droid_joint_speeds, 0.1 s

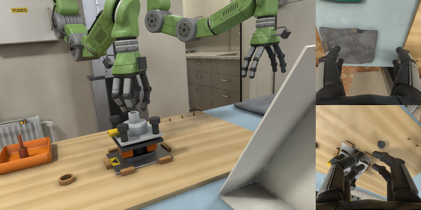R joints -12 -10 58 64 123 144 12, 488 -107 119, 0 0 -100, -55 84 0, 19, tips 18 -18 146, 18 17 146, -18 17 147, -18 -18 147. L joints 25 -7 67 52 122 146 -174, 478 386 153, 0 0 -100, 0 -100 0, 126, tips 18 74 147, 18 -74 147, -18 -74 147, -18 74 147. Torso joints 812. Base. Camera 1091 -290 280, -89 38 -25, 41 91 -9

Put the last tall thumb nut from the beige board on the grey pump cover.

[-0.20, -0.35, 0.15, 0.05, 0.20, -0.33, -1.31, 0.85, 0.000, 0.000, 0.000, 0.000, 0.000, 0.000, 0.000, 0.000, 0.000, 0.000, 0.000, 0.000, 0.00, 0.00, 0.00, 0.00, 0.00, 0.00, 0.00, 0.00, 0.000, 0.000, 0.000, 0.000, 0.000, 0.000, 0.000, 0.000, 0.000, 0.000, 0.000, 0.000, 0.000, 0.000, 0.000, 0.00]
